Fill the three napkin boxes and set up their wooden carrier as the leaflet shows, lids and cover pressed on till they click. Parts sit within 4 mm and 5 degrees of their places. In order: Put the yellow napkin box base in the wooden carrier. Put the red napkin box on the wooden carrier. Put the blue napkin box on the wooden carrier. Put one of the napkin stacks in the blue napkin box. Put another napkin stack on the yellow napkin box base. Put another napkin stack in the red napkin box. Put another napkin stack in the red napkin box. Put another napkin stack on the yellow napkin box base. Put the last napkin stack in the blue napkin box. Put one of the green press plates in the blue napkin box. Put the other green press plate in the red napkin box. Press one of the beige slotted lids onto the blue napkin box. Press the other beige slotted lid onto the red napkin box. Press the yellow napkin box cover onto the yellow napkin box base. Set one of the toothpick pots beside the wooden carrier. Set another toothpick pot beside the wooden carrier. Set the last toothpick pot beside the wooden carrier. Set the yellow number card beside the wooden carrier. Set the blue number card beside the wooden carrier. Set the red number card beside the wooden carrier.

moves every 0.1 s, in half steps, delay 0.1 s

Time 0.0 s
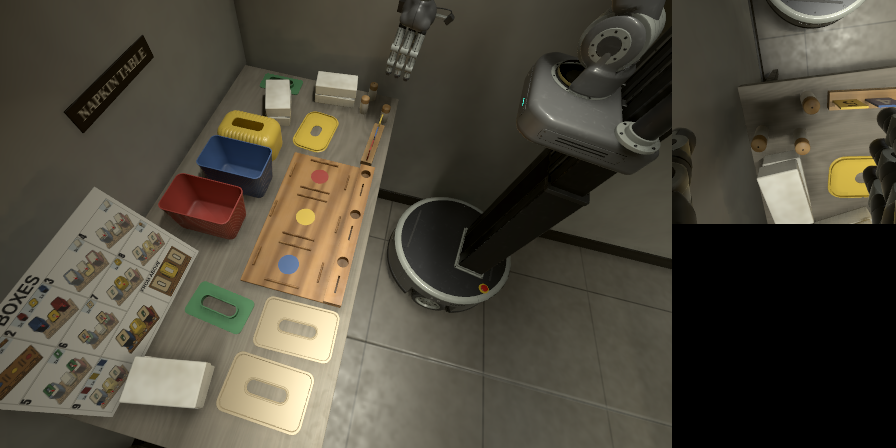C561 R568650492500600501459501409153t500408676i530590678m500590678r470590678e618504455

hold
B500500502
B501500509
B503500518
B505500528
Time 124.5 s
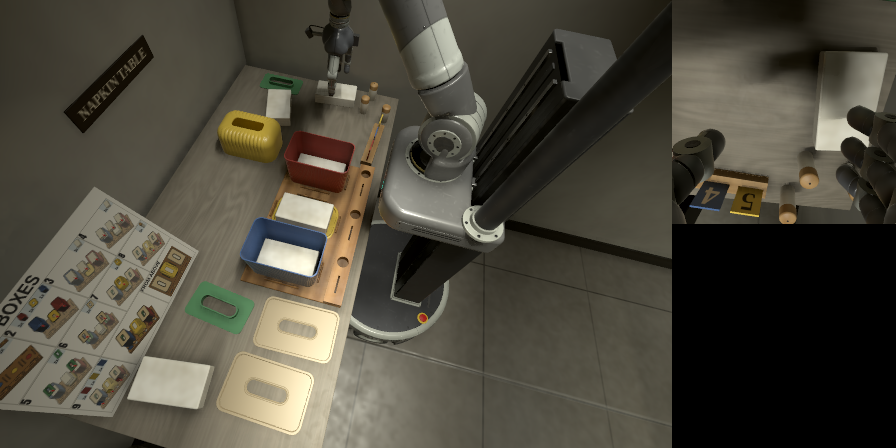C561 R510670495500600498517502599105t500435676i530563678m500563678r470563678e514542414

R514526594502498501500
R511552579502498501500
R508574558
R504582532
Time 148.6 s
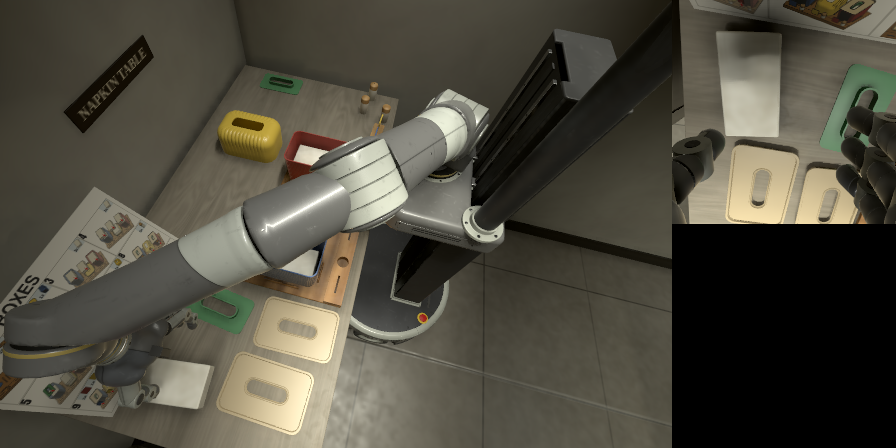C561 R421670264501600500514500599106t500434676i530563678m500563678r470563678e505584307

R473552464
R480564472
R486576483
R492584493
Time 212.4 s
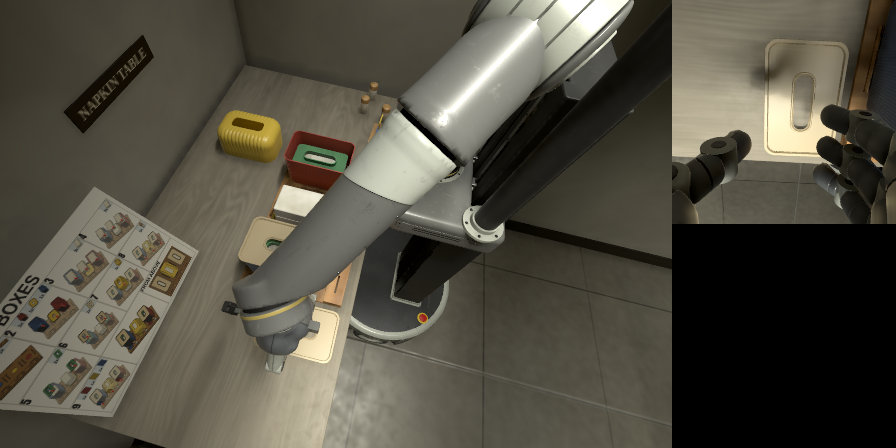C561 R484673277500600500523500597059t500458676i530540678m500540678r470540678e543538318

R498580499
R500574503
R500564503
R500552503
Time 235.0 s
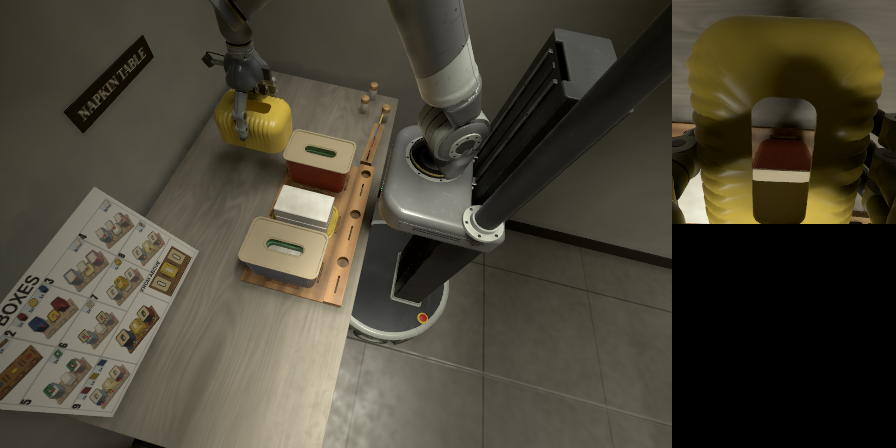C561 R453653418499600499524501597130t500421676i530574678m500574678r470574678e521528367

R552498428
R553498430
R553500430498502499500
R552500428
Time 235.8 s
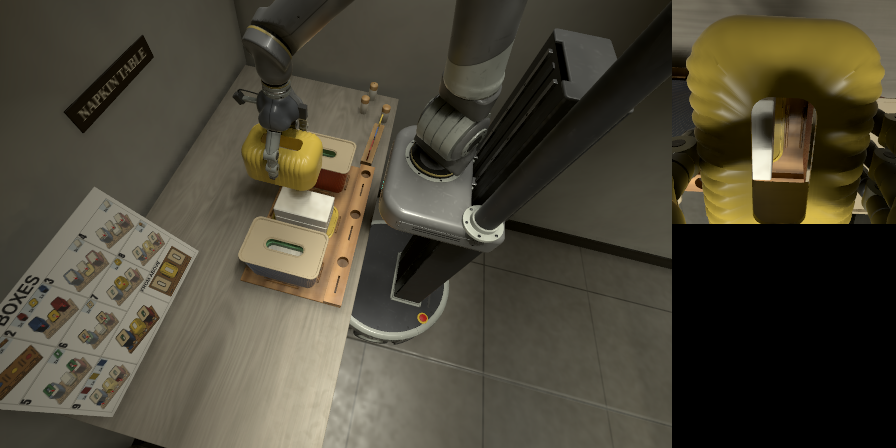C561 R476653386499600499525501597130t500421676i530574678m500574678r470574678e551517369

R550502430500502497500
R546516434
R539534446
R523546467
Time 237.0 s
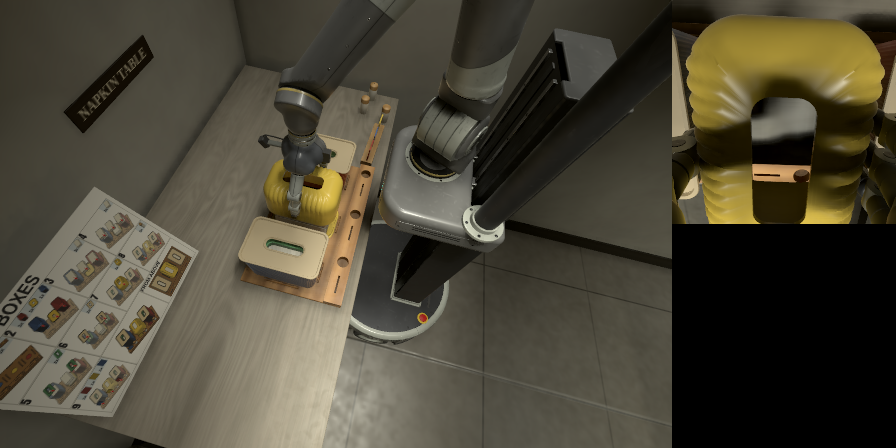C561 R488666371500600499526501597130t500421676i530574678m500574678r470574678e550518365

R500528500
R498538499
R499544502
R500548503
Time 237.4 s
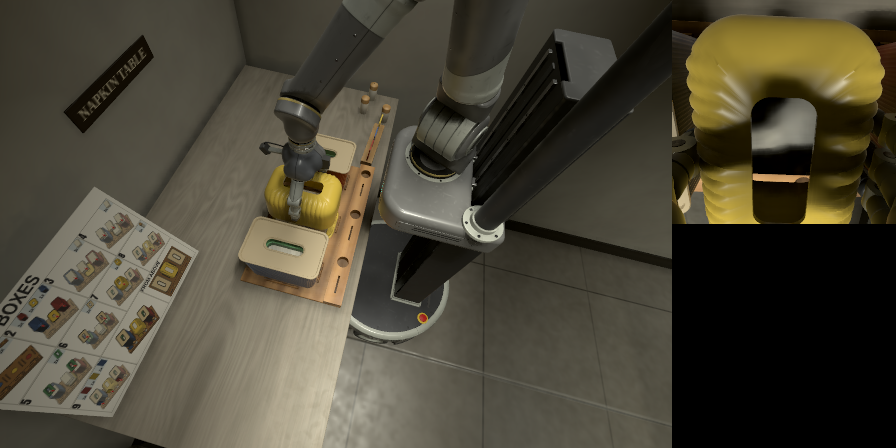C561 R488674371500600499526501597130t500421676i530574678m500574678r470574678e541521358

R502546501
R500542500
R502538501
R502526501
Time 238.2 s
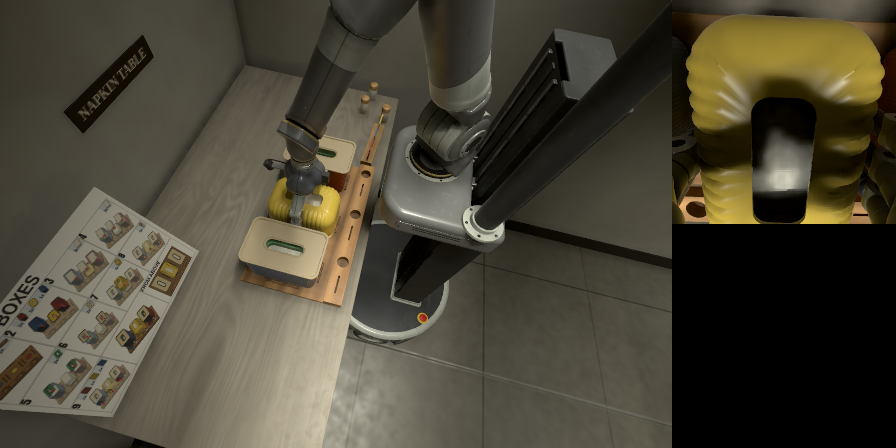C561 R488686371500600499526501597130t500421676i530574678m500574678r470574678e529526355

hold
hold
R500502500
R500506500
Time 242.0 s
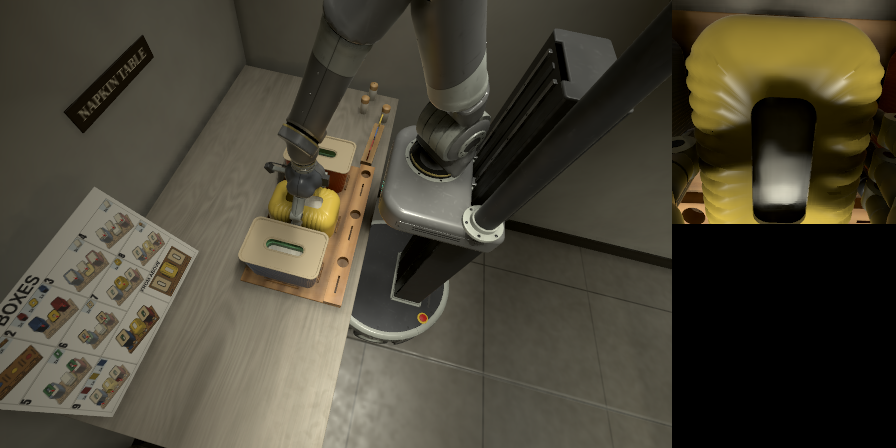C561 R488689371500600499526501597130t500421676i530574678m500574678r470574678e525528355

R502500501
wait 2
R500500500t500514502i500491501m500493501r500491501
Rt500506502i500496501m500497501r500496501
Rt500499500i500501500m500501500r500501500
Rt500498500i500502500m500502500r500502500
Rt500498500i500503500m500503500r500503500
Rt500497500i500504500m500504500r500504500
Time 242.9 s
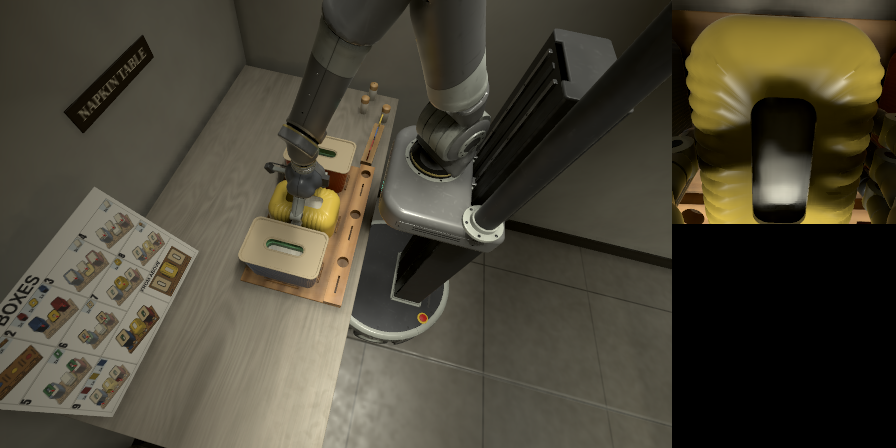C561 R488689371500600499526501597135t500418676i530576678m500576678r470576678e525528355

Rt500497500i500505500m500504500r500504500
Rt500499500
hold
Rm500501500r500501500
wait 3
R500488500
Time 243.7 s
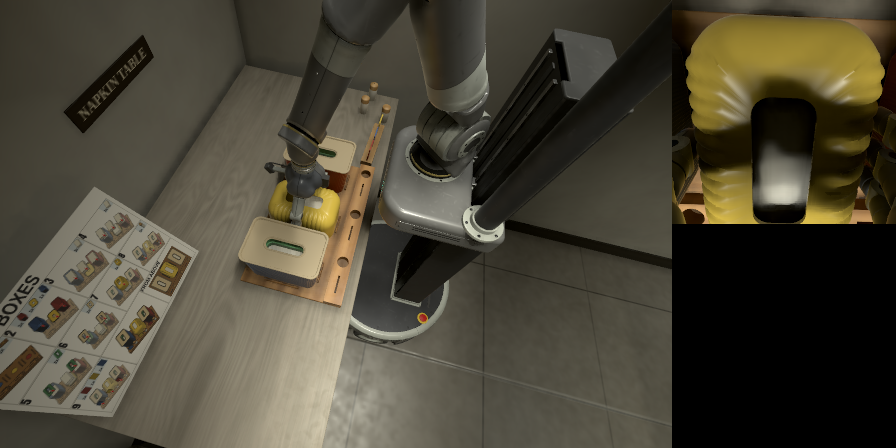C561 R488689371500600499526501597142t500416675i530581678m500581678r470581678e525528355

R500476500
R500464500
R502456501
R500452500
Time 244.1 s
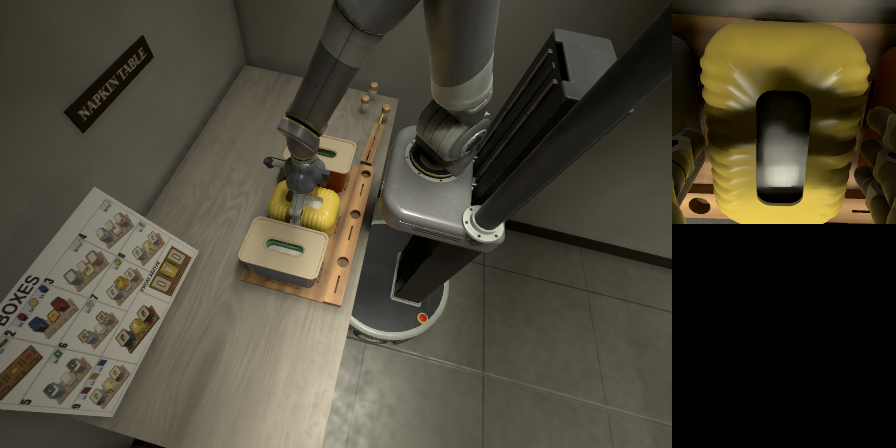C561 R488682371499600499526502597142t500416676i530581678m500581678r470581678e534524356

R500450500
R500450500
R500452500
R500458500
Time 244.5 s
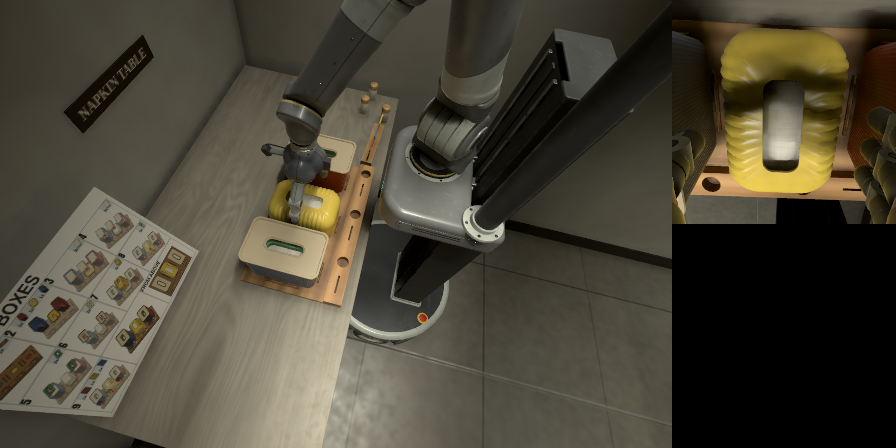C561 R488671371499600498526502597142t500416676i530581678m500581678r470581678e546520361

R498466499
R498476499
R500484500
hold
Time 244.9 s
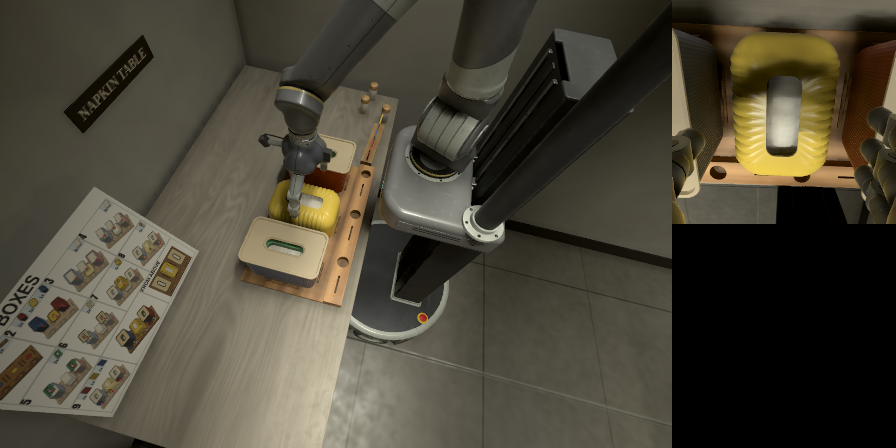C561 R488665371499600499526501597142t500416676i530581678m500581678r470581678e551518366

hold
hold
hold
hold
B494500500
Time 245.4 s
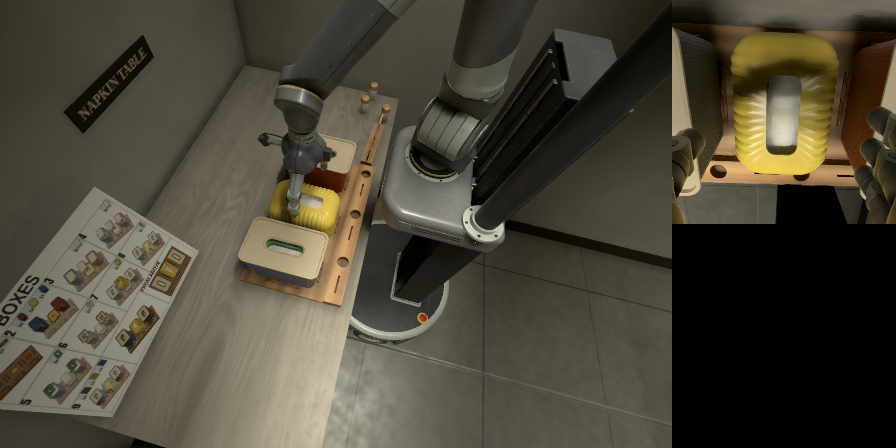C561 R488665371500600499526501597142t500416676i530581678m500581678r470581678e551518366

B483500500
R503498500 B471500502
B460500503
B451500503
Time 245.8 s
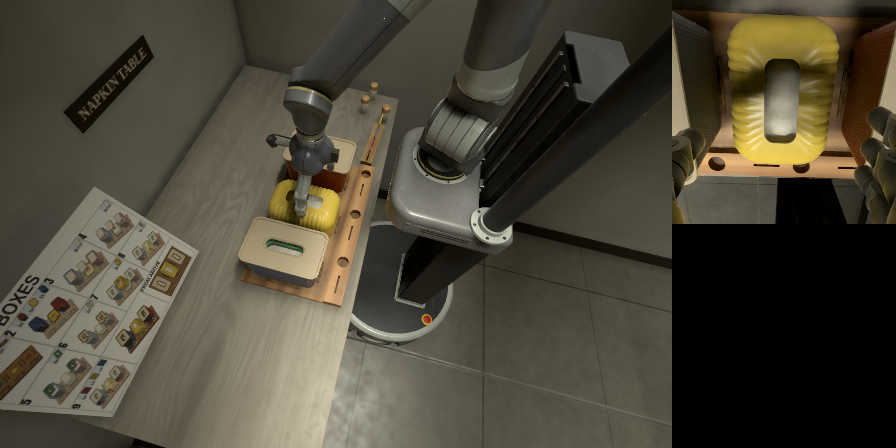C561 R497665369500600499526501596142t500416676i530581678m500581678r470581678e562518362

B444499503
B440499503
B437500500
B437500499
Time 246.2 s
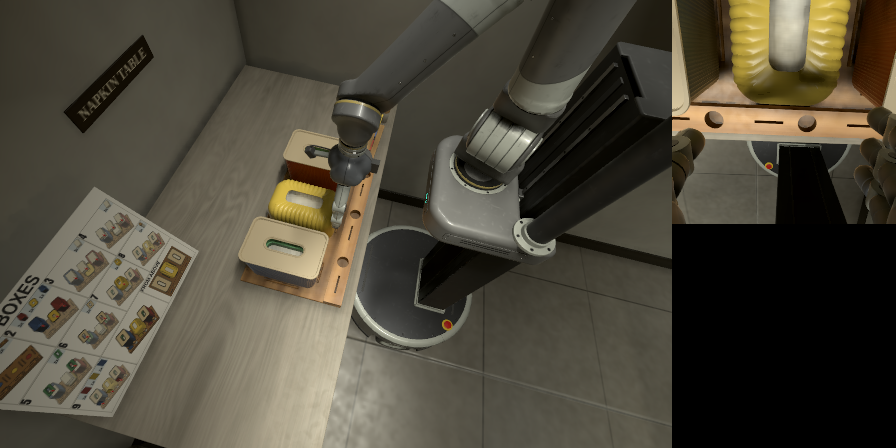C561 R518665362500600499526501597142t500416676i530581678m500581678r470581678e581518357

B439500500
B444500500
B452500500
B461500500
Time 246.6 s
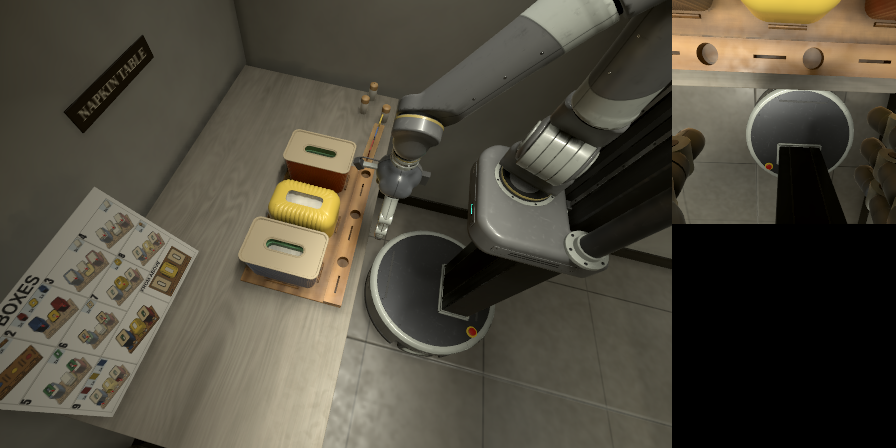C561 R544664355499600499526501597142t500416676i530581678m500581678r470581678e607518350

R497500500 B471500500
B483500500
hold
hold
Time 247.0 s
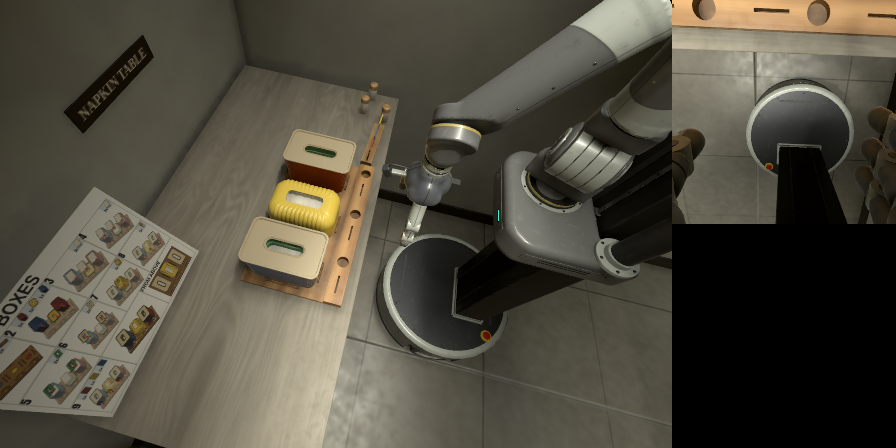C561 R557664352499600499526501597142t500416676i530581678m500581678r470581678e620518347

hold
hold
hold
hold
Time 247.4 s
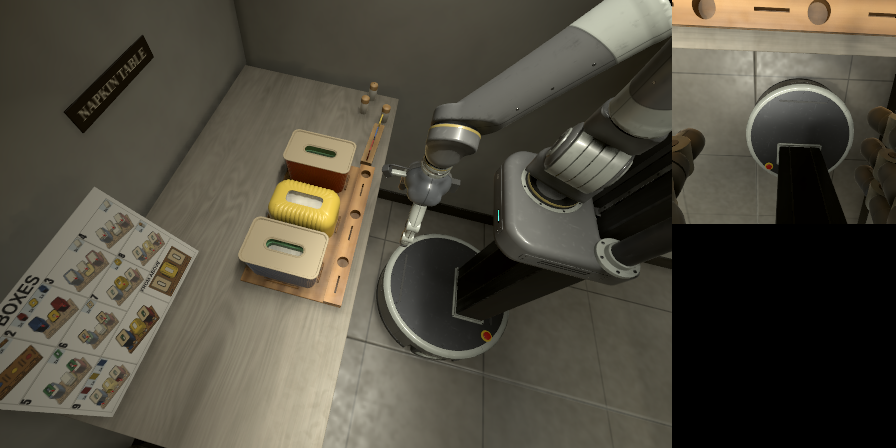C561 R557664352499600499526501597142t500416676i530581678m500581678r470581678e620518347

hold
hold
R499500513500494500500t500507500i500494500m500495500r500494500
R499500528500486500500t500513500i500488500m500489500r500488500
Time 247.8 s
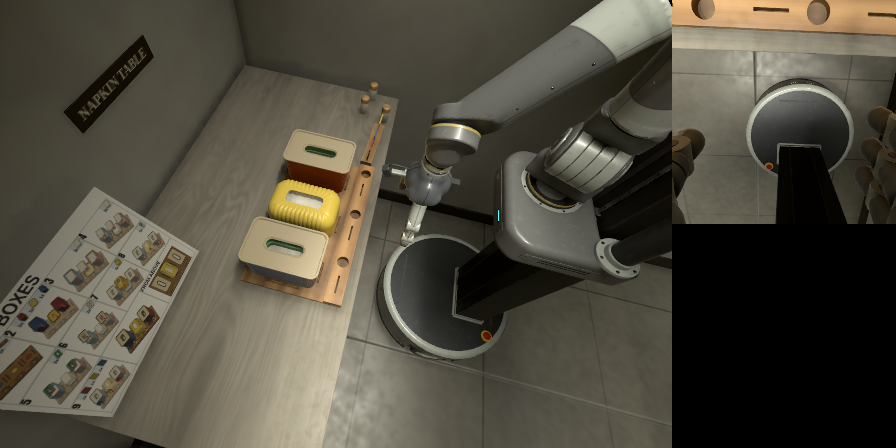C561 R556664352500600499525501597142t500416676i530581678m500581678r470581678e620518347

R500500545500480500500i500488500m500489500r500489500
R500502558500474500500t500508500i500488500m500489500r500489500
R500502567500468500500t500505500i500488500m500489500r500488500
R500502574500466500500t500505500i500488500m500489500r500488500
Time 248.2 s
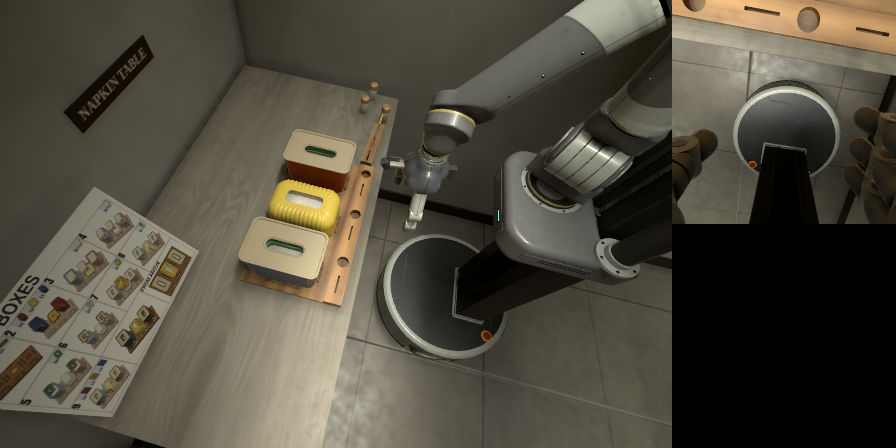C561 R556665363500600498508502600115t500429676i530565678m500567678r470566678e618518349

R500504577500466500500t500506500i500488500m500489500r500488500
R500504577503464500500t500508500i500488500m500489500r500488500
R498504575503464500500t500509500i500488500m500489500r500488500
R498502575502464501500t500510500i500488500m500488500r500488500
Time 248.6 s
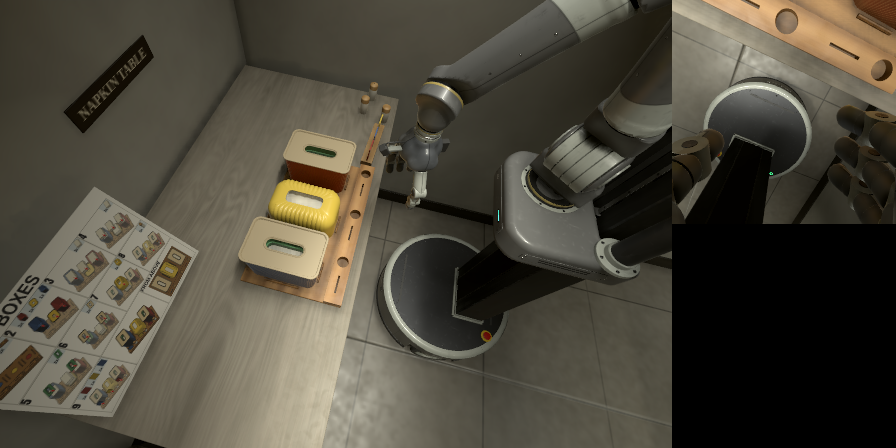C561 R556665378500600498484502599097t500434676i530552678m500555678r470553678e614519351

R497502577500464500500t500511500i500490500m500488500r500489500
R497502577501464498500t500510500i500495500m500495500r500495500
R498502575503464500500t500510500i500497500m500495500r500496500
R498502575502464501500t500512500m500496500
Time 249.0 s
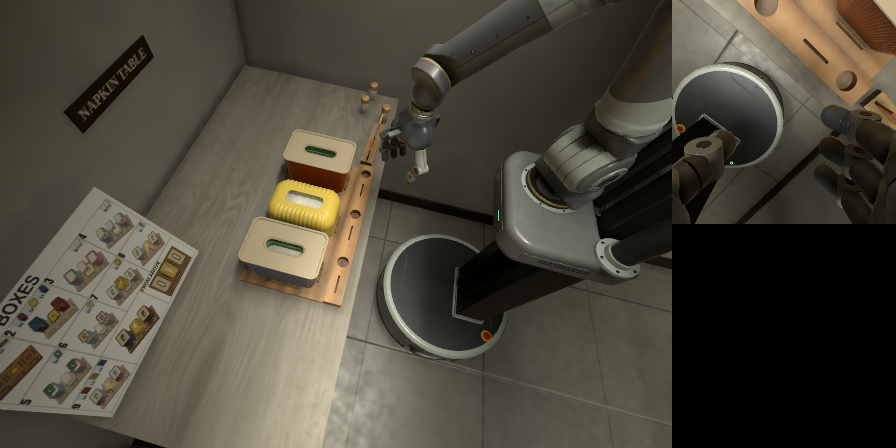C561 R555666396501600498454502589072t500447676i530540678m500542678r470541678e606521356

R498502575500466500500t500501500m500499500r500499500
R497502577500466500500t500503499i500497499m500497499r500497499
R497502577502464501500t500504500i500499500m500499500r500499500
R498502578502464501500m500499500
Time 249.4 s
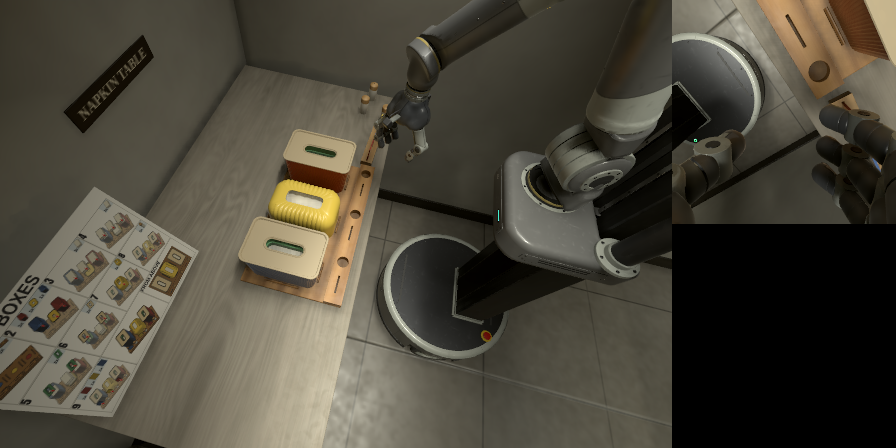C561 R554666413501600498431502573062t500453676i530538678m500539678r470538678e599524363

R498500578502464501500t500505500r500501500
R497500577500464500500t500502500i500499500m500499500r500499500
R494504577500464500500t500504499i500497499m500497499r500497499
R491506577502466501500t500501500i500501500m500501500r500501500e470524540
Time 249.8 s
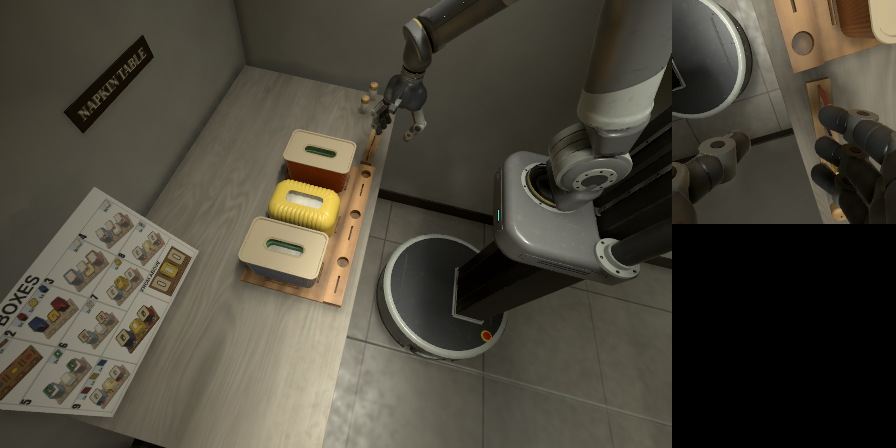C561 R553667430502600498414502551057t500458676i530538678m500538678r470538678e593528373

R489506577502466501500t500501500i500501500m500501500r500501500
R486504578502464501500
R485506582502464501500
R482508582502464501500
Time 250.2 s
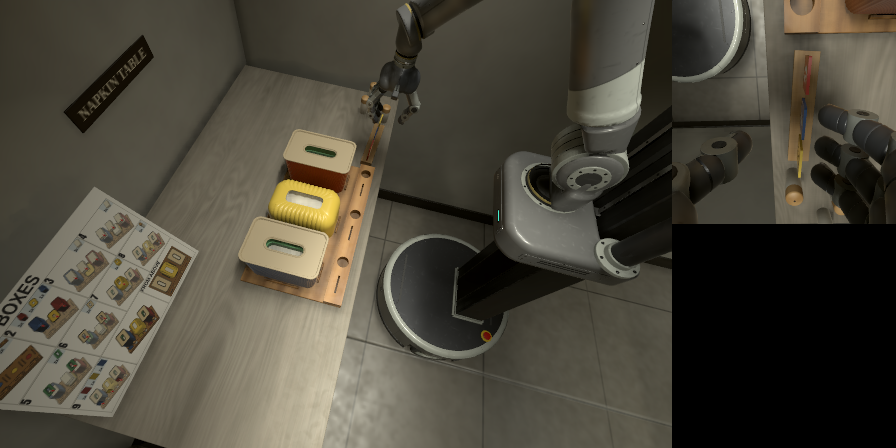C561 R550668447501600499403502525056t500459676i530538678m500538678r470538678e588534384

R480508581500466500500
R480508581502466501500
R480508581502464501500
R480508581502464501500
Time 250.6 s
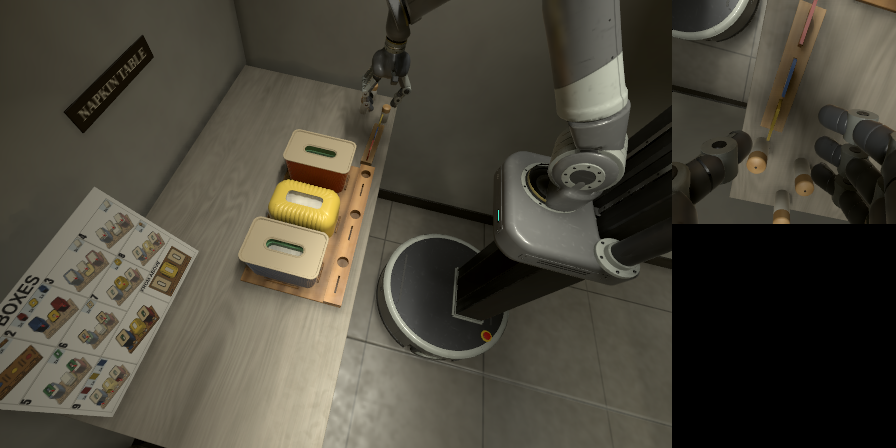C561 R546670465502600499400502497056t500459676i530538678m500538678r470538678e584543397

R479508582502466501500
R479510582502466501500
R479520579502466501500
R481532574502468501500
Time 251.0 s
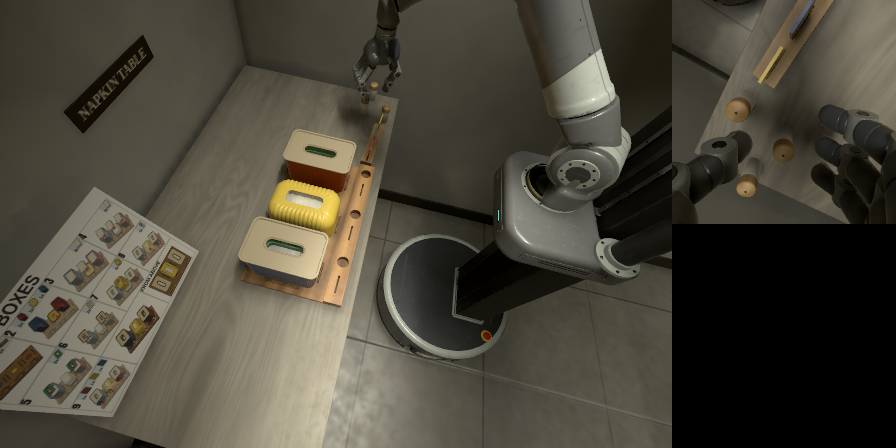C561 R542672483502600500405502470056t500459676i530538678m500538678r470538678e582554411

R488546550502478501500
R493552526502488501500
R496542507
R499528502
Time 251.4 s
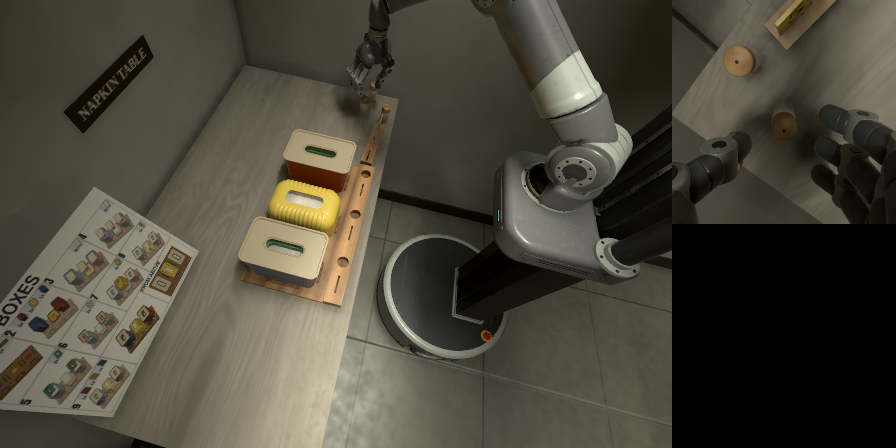C561 R539681492502600500410502457056t500459676i530538678m500538678r470538678e581563418

R500514500
hold
hold
hold
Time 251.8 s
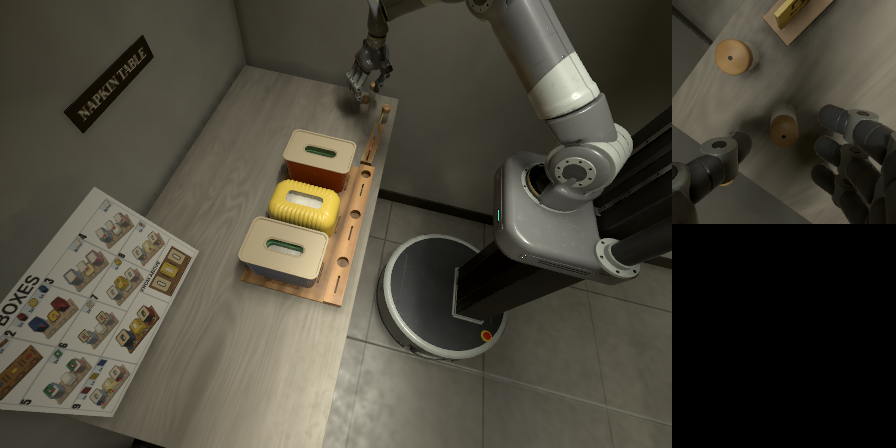C561 R539685493501600500410501457056t500459676i530538678m500538678r470538678e580565419

R500514500t500504500i500497500m500496500r500497500
R499528502t500502500i500499500m500499500r500499500
R497536500t500503500i500497500m500497500r500497500
R497536500i500499500m500499500r500499500e487520502
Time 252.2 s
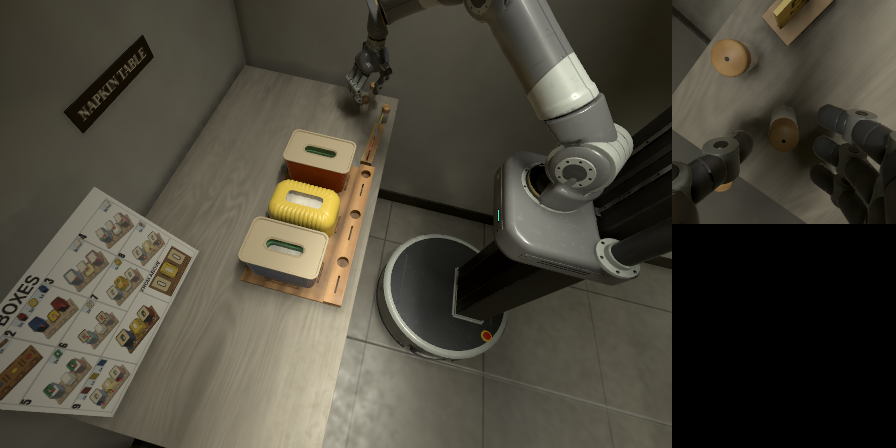C561 R539689493501600500410501457052t500461676i530537678m500536678r470537678e580568420

R498526499t500505499i500498500m500497500r500498500
R498516499t500501500i500499500m500499500r500499500
R500506500502500501500t500504500i500498500m500498500r500498500
Rt500499500i500499500m500500501r500499500
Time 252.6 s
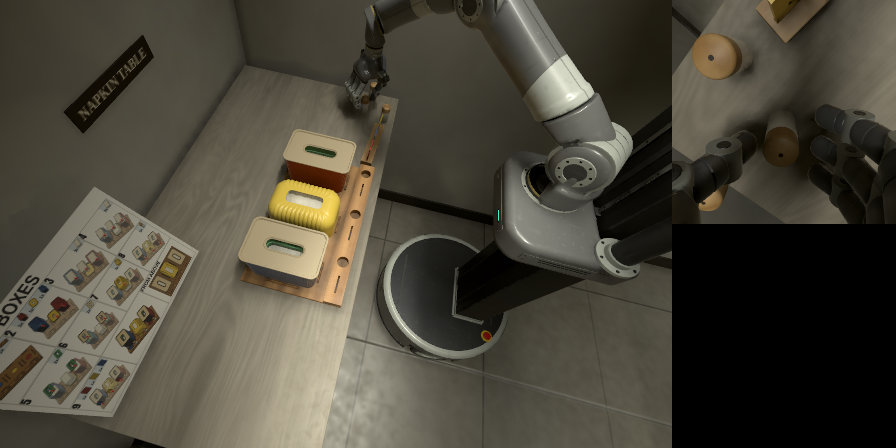C561 R539694493501600501410501457047t500464675i530535678m500534678r470535678e578570420

Rm500501500
Rm500501500
Rt500504500i500496500m500495499r500496500
R499500502m500495500
Ri500496500m500495500r500496500
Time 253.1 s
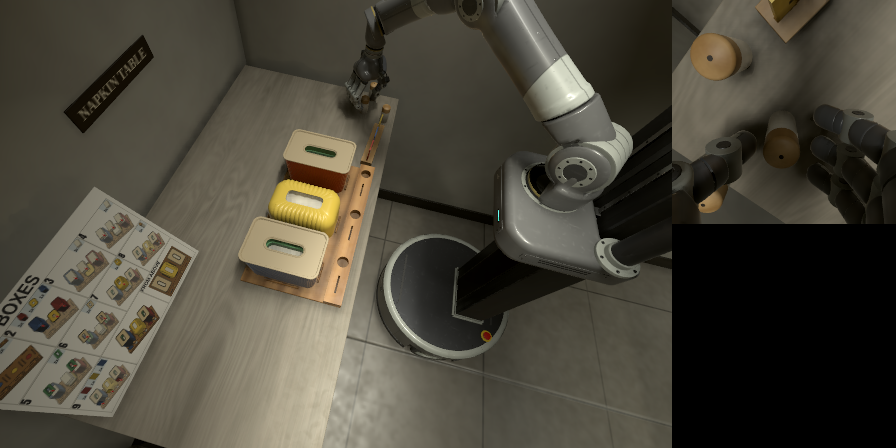C561 R539694493501600501410501457044t500465675i530532678m500533678r470532678e578570420

Rt500504500i500496500m500496500r500496500
Rt500504500i500496500m500495500r500496500
Ri500496500m500495500r500496500
Rt500504500i500496500m500495500r500496500
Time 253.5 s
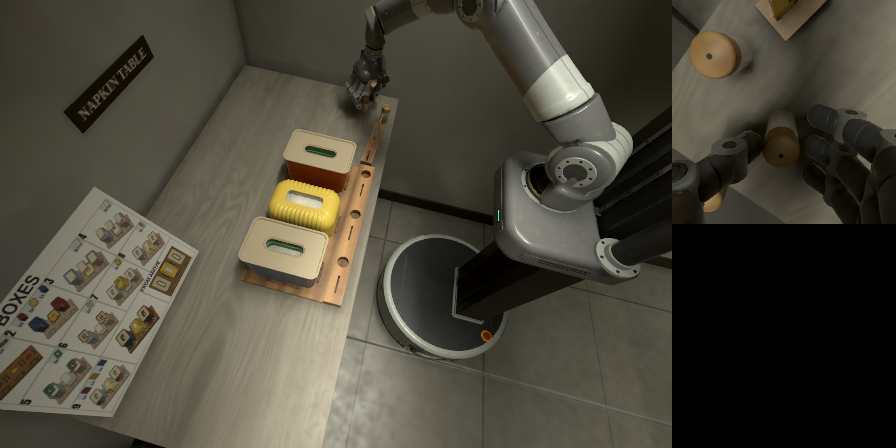C561 R538694493501600501410501457034t500470675i530527678m500527678r470527678e578570420

Ri500496500m500495500r500496500
Rt500504500i500496500m500495500r500496500
Rt500498500i500496500m500501500r500496500
Ri500496500r500496500
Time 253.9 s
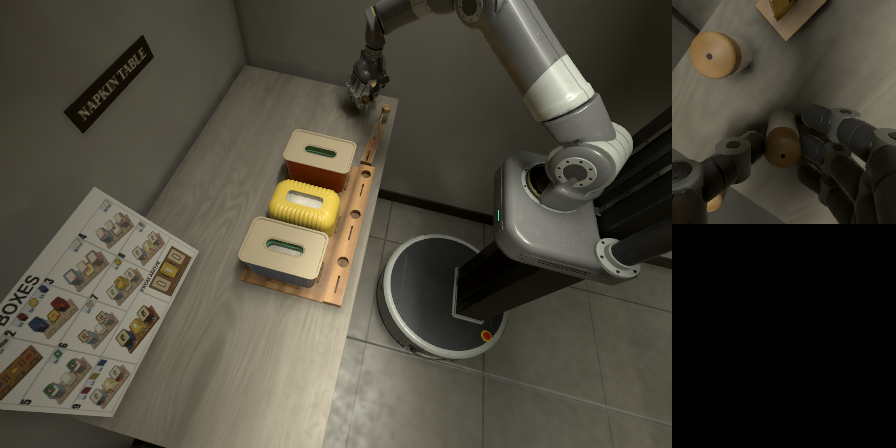C561 R538694493501600501410501457028t500472676i530523678m500523678r470523678e578570420

Ri500496500r500496500
Ri500496500r500496500
Ri500496500r500496500
Ri500496500r500496500
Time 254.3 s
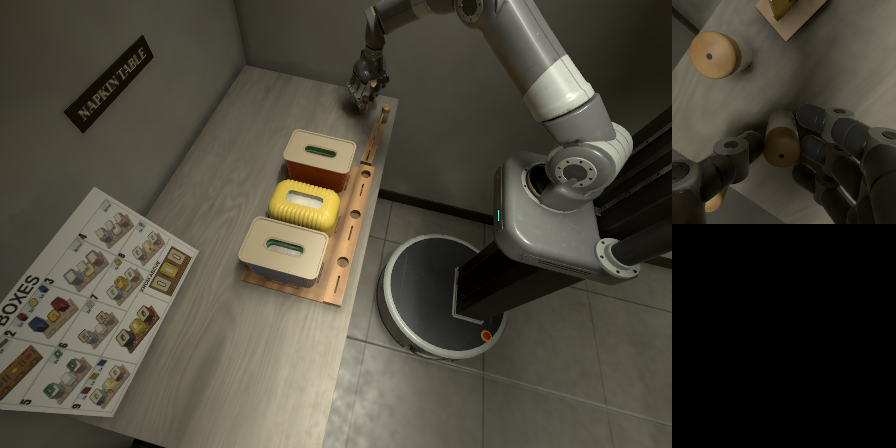C561 R538694493501600501410501457032t500470676i530518678m500525678r470518678e578570420

Ri500496500r500496500
Ri500496500r500496500
Ri500496500r500496500
Ri500496500r500496500
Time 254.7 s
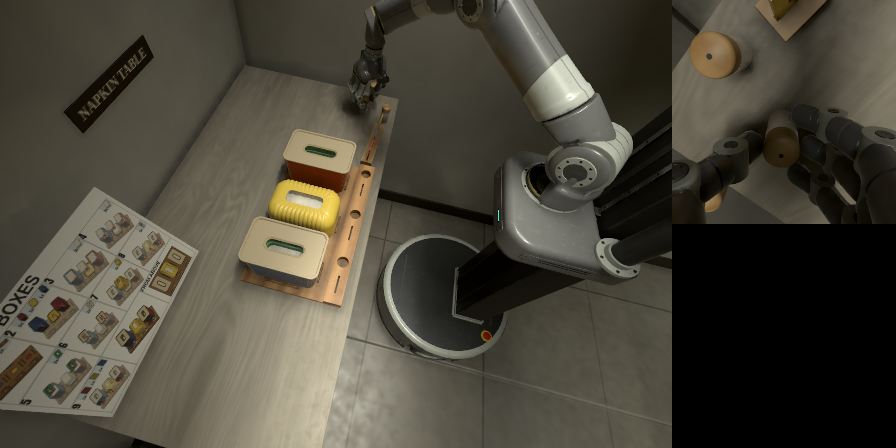C561 R538694493501600501410501457032t500470676i530513678m500525678r470513678e578570420

Ri500496500r500496500
Ri500496500r500496500
Ri500501500m500499500r500501500
Rt500504499i500499499m500497499r500499499
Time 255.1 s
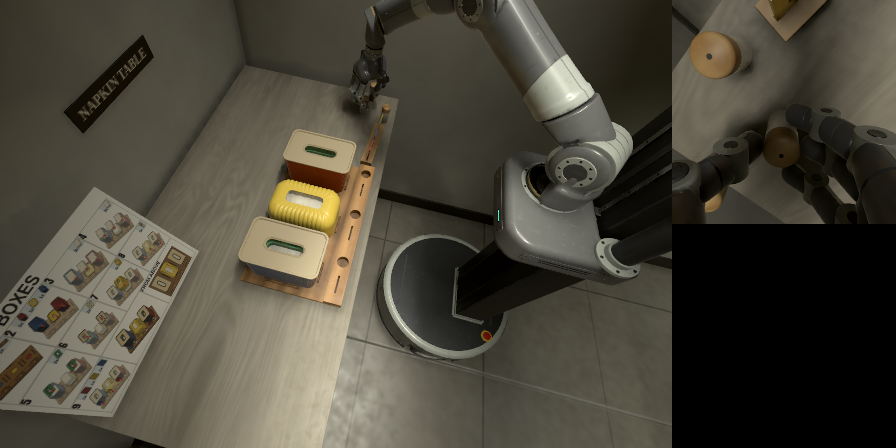C561 R538694493501600501410501457032t500470675i530509678m500525678r470509678e578570420

Rt500503500i500497500m500496500r500497500
Rt500504500m500495500
Rt500501500i500501500m500499500r500501500
Rt500504499i500501499m500498499r500501499
Rt500507498i500499499m500496498r500499499
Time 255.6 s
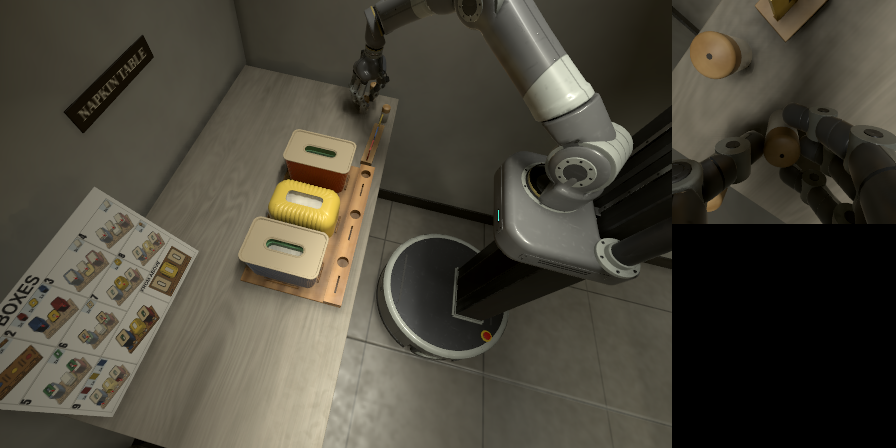C561 R538694493501600501410501457029t500471676i530508677m500523679r470508678e578570420

Rr500498499
Rt500507498i500497499m500494498r500497499
Rm500493498
Rm500492498
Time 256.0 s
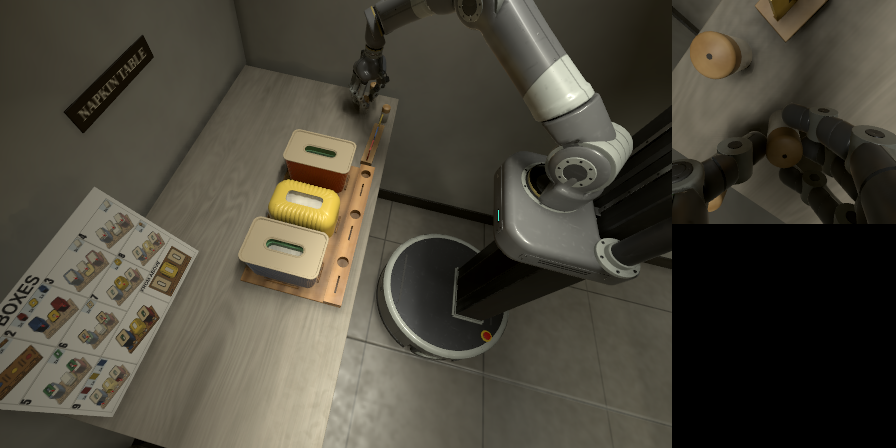C561 R538694493501600501410501457027t500474675i530506677m500524678r470506676e578570420

Rr500499500
R500488500i500499500
R500470500
R503448497
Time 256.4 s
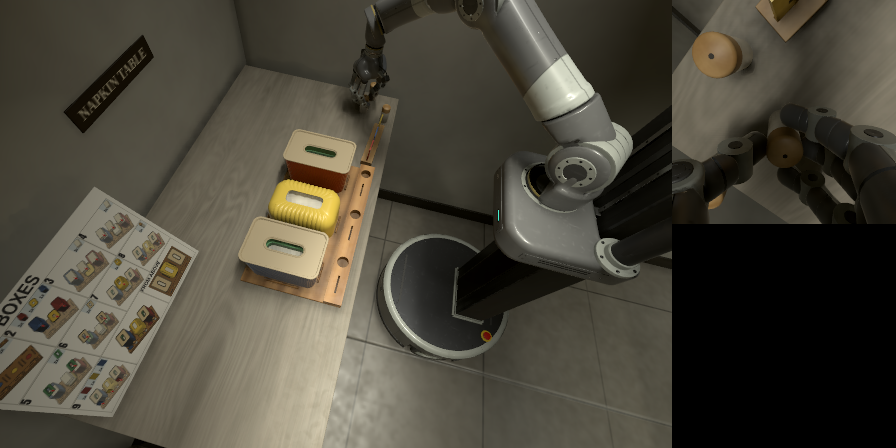C561 R538691493501600501410501457027t500474675i530505676m500524678r470505676e579568420

R504430493500498500500
R512426474500494500500
R526432446498490499500
R531442424498486499500
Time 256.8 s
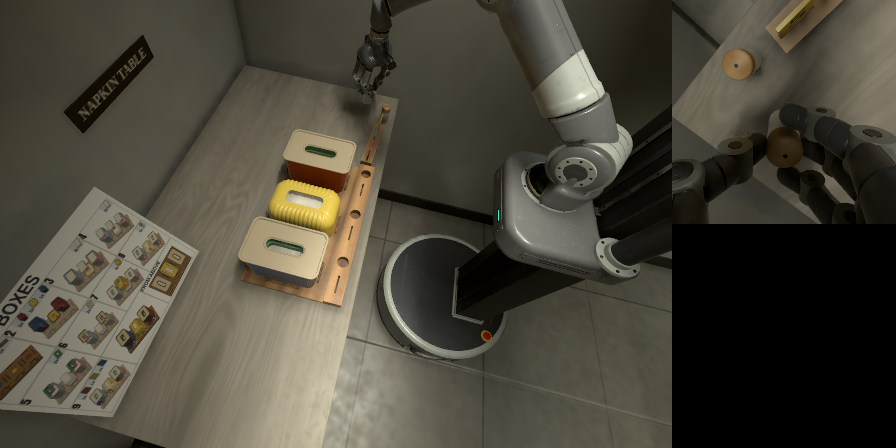C561 R542676487501600501412501453027t500474675i530504676m500524678r470505676e583555413

R531452413498482499500
R526466406498478499500
R519478402498476499500
R510488400498474499500
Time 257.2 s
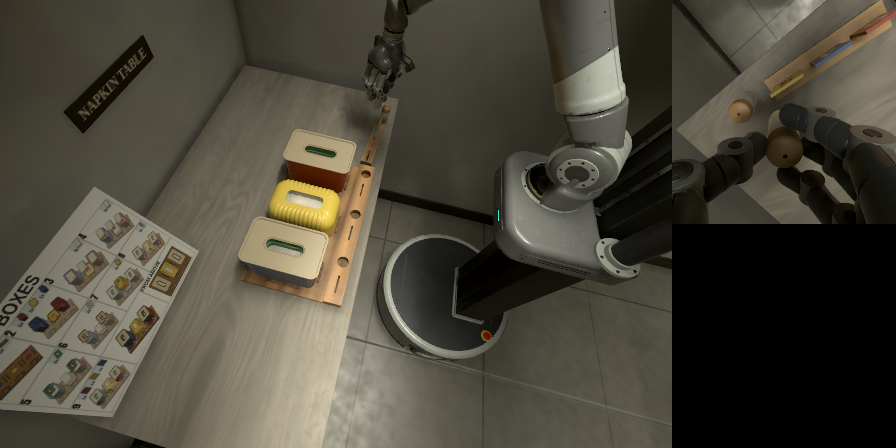C561 R548668466500600502421501439027t500474675i530504676m500524678r470505676e591539399

R501498398498474499500
R500502397498474499500
R500502397498472499500
R500500397498472499500e515474449
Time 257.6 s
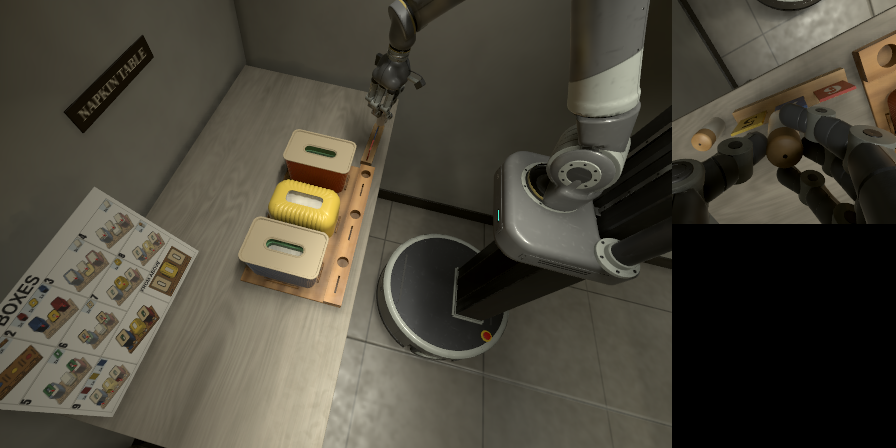C561 R548668444500600502435501424027t500474675i530504676m500524678r470505676e596531389

R498500395498474499500
R495502395498474499500
R493502398498474499500
R489502400498476499500
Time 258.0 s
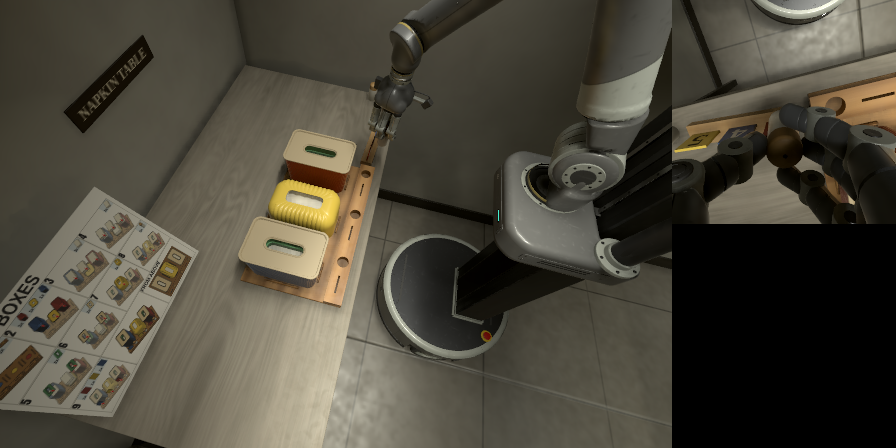C561 R548668420500600502452501412027t500474675i530504676m500524678r470505676e600526378

R481502399498478499500
R477502398498480499500
R475502401500480500500
R473502403500480500500
